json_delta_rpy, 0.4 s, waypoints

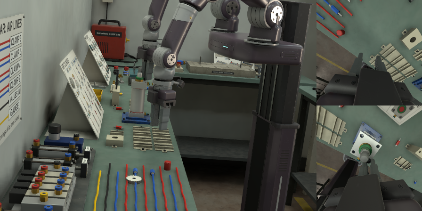R 402 -140 185, 0 0 -100, 51 -86 0, 12. L 473 339 111, 0 0 -100, 34 -94 0, 39. Base. Camera 930 1868 543, -27 -93 -22, -96 26 9

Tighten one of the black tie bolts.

{"right": {"position": {"x": -0.8, "y": 7.3, "z": 0.2}, "rotation": {"roll": 0.1, "pitch": 0.2, "yaw": -45.9}, "grip": 0.00}, "left": {"position": {"x": 0.0, "y": -0.7, "z": 0.0}}, "base": {"forward": -0.3, "left": -0.8, "turn_left": 0.0}}
